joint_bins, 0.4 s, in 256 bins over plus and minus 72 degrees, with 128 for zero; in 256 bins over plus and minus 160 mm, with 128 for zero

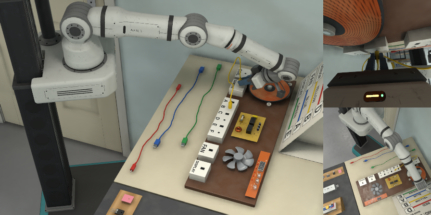R joints 11 88 32 25 106 28, 654 -25 72, -59 54 -61, -67 -74 0, 12. Torso joints 615. Base. Camera 227 -1627 1399, 5 75 -66, 99 -10 -4

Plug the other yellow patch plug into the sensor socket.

128 130 126 128 128 128 0 128 128 128 128
